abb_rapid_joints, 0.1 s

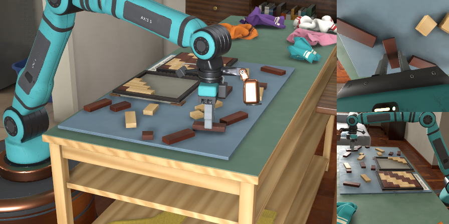R joints 29 26 76 0 78 -26, 807 -408 37, 0 1 -100, 5 100 1, 29. Camera 938 -1744 612, -17 91 -38, 98 18 -1
MoveAbsJ [28.7,26.0,76.0,0.3,77.9,-25.8], vmax, fine, tool0;
g_MoveTo 28.6;

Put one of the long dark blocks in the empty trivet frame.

MoveAbsJ [28.0,23.7,76.6,-0.2,79.4,-29.4], vmax, fine, tool0;
g_MoveTo 0.0;
